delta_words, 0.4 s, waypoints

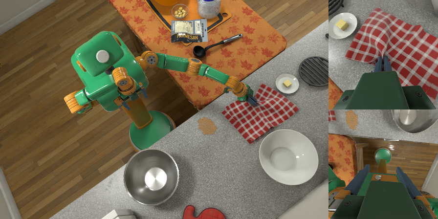R -265 1017 435, 0 100 0, -82 0 -57, 80. L 290 1316 519, 57 81 -14, -26 2 -97, 5. Camera 1334, -13 93 36, 99 14 0

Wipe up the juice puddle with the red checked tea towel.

R right 4 near 2 L left 30 up 40 near 10 tipleft 1 open 1
